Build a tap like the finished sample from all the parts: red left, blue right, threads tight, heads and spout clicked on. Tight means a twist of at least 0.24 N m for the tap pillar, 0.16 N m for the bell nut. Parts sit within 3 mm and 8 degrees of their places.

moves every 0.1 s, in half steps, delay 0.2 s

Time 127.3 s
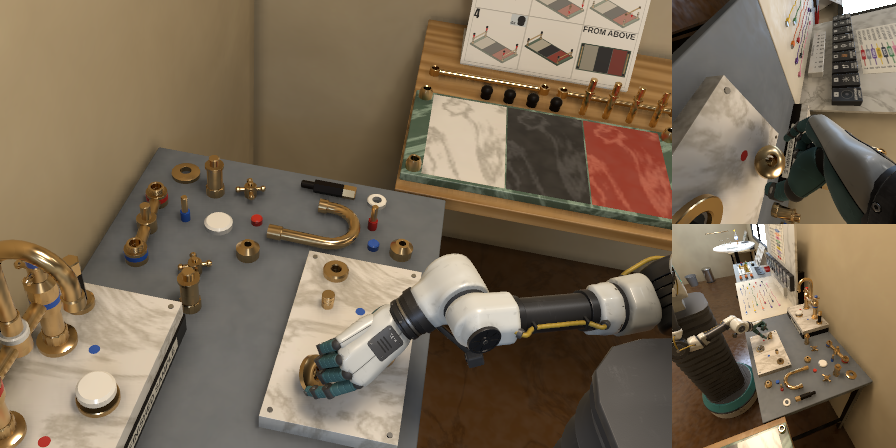C544 R514715400440573533451500413047t515504624i515589626m506543574r490540566l479539560e631674409

hold
hold
hold
hold
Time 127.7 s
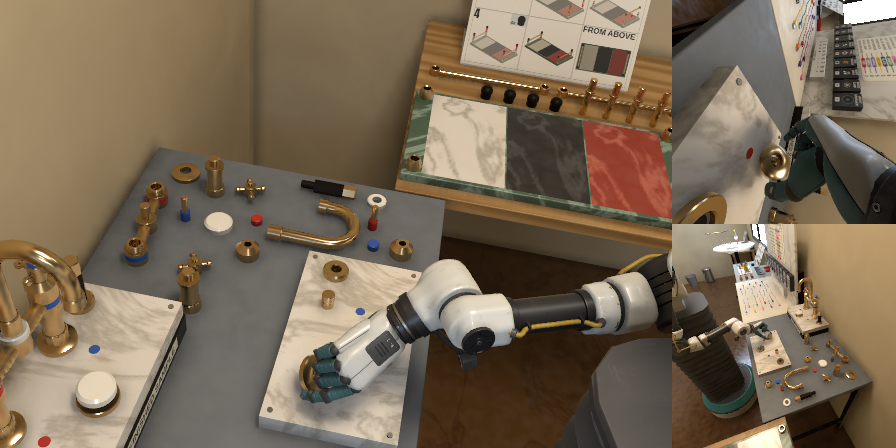C544 R512718401437571532455500411047t515504624i515589626m506543574r490540566l479539560e630674410

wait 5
R498498498
hold
hold
hold
R498500498
R496500498
R494504500
R492506500
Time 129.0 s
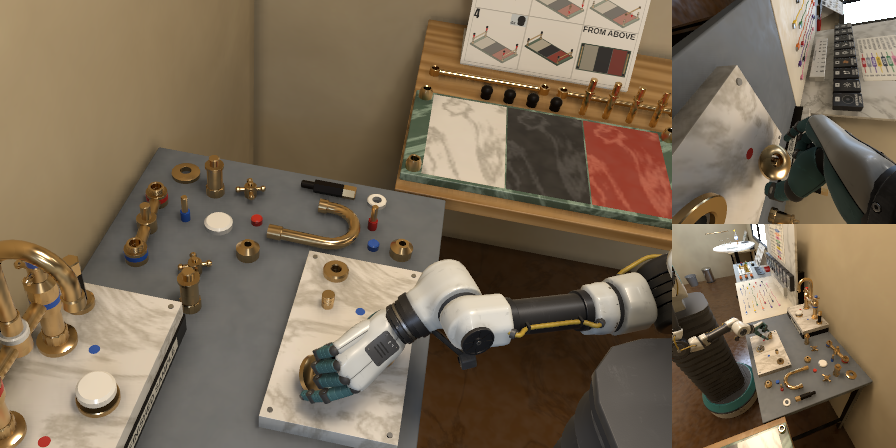C544 R512718401437571532454500411047t515504624i515589626m506543574r490540566l479539560e630674410

R490506502
R488504502
R490504502
hold
